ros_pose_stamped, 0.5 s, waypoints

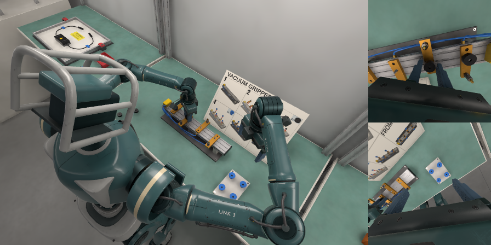R 386 -350 276, 0 0 -100, -55 -83 0, 110. L 477 -9 95, 0 0 -100, 52 85 0, 34. Base. Camera -68 -392 923, 48 36 -80, 60 -80 0
right_pose: {position: {x: 0.3864, y: -0.3501, z: 0.2761}, orientation: {x: 0.957, y: -0.289, z: 0.002, w: 0.000}}
right_gripper: {position: 0.1100}
left_pose: {position: {x: 0.4770, y: -0.0087, z: 0.0947}, orientation: {x: -0.272, y: -0.962, z: 0.002, w: 0.001}}
left_gripper: {position: 0.0343}
base: {forward: 0.0000, left: 0.0000, turn_left: 0.000}

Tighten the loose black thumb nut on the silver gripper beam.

right_pose: {position: {x: 0.3863, y: -0.3501, z: 0.2763}, orientation: {x: 0.957, y: -0.289, z: 0.002, w: 0.000}}
left_pose: {position: {x: 0.4771, y: -0.0088, z: 0.0951}, orientation: {x: 0.323, y: -0.946, z: 0.001, w: -0.001}}
